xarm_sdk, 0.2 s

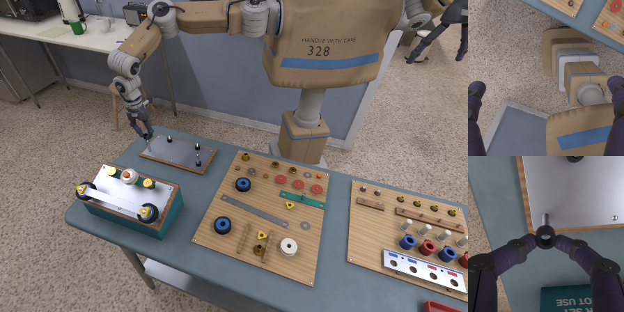R 103 -717 985, 0 0 -100, 57 82 0, 15, tips 0 -17 146, 0 15 147. L 282 200 1341, 0 0 -100, 0 -100 0, 126, tips 0 75 146, 0 -74 147. Base. Camera 915 -449 1653, -70 8 -71, 11 99 0
right.set_servo_cartesian([103.3, -717.4, 985.3, -179.9, -0.3, 145.2])
right.set_gripper_position(101)
right.move_thumb(0.0, -16.5, 145.7)
right.move_index(0.0, 15.1, 146.8)
left.set_servo_cartesian([282.2, 200.3, 1340.7, -180.0, 0.1, 0.1])
left.set_gripper_position(850)
left.move_thumb(0.0, 74.6, 146.0)
left.move_index(0.0, -74.0, 146.6)
base.move(0.0, 0.0, 0.0)

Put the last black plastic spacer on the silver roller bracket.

right.set_servo_cartesian([103.4, -717.5, 985.1, -179.8, -0.2, 145.1])
right.set_gripper_position(4)
right.move_thumb(0.0, -11.1, 144.3)
right.move_index(0.0, 7.4, 144.2)
left.set_servo_cartesian([282.0, 200.2, 1340.9, -180.0, 0.1, 0.1])
